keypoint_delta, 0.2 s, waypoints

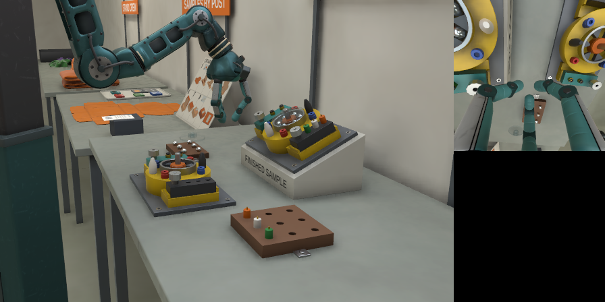R -1 251 1235, 0 100 1, -100 0 2, 22, tips 0 -21 152, 16 9 152, -16 9 152. Base. Camera 400, 0 27 96, 100 0 0

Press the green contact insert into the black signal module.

R510504444504500492497500505t500499500i502501501m498501501 B500500500
